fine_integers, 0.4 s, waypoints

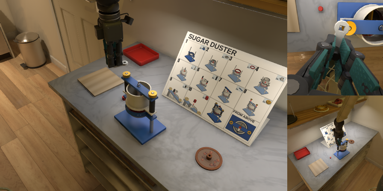R 556 -332 261, 1 0 -100, -73 -69 -1, 11. Base. Camera -46 -654 680, 72 25 -65, 33 -94 0
55632,-33204,26138,-28805,12440,-84,1089,0,0,0

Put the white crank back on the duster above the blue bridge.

50723,-40134,25717,-29889,9580,25,697,-4,1,-2
